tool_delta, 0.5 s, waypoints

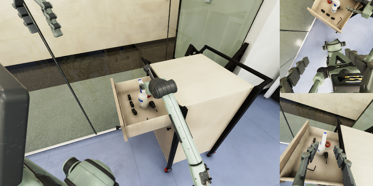R 17 397 511, -18 54 82, 96 -6 26, 54. L -303 108 422, 0 100 0, 88 0 -48, 116. Camera 1404, -4 66 75, 100 6 0

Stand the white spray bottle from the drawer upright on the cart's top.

R496490582506470504500 L500500500500500500500
